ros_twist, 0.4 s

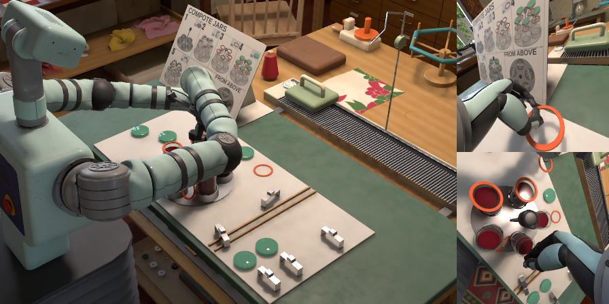R 457 -8 165, -61 -28 -74, 78 -2 -63, 0, tips 13 35 105, 18 44 106, 4 42 106. L 709 197 47, 35 -24 -91, -57 -82 -1, 0, tips 15 -30 91, 17 -43 92, 6 -37 56. Base. Camera -345 -1130 1195, 50 63 -60, 77 -63 -1

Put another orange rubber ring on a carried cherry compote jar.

right_twist: {linear: {x: 0.000, y: 0.003, z: 0.007}, angular: {x: 0.00, y: 0.00, z: 0.00}}
right_gripper: {position: 0.000}
right_thumb: {thumb_x: 0.002, thumb_y: 0.019, thumb_z: -0.009}
right_index: {index_x: -0.001, index_y: -0.014, index_z: -0.005}
right_middle: {middle_x: 0.000, middle_y: -0.006, middle_z: -0.004}
left_twist: {linear: {x: 0.000, y: 0.000, z: 0.000}, angular: {x: 0.00, y: 0.00, z: 0.00}}
left_gripper: {position: 0.000}
left_thumb: {thumb_x: 0.000, thumb_y: 0.000, thumb_z: 0.000}
left_index: {index_x: 0.000, index_y: 0.000, index_z: 0.000}
left_middle: {middle_x: 0.000, middle_y: 0.000, middle_z: 0.000}
cmd_vel: {linear: {x: 0.000, y: 0.000}, angular: {z: 0.000}}
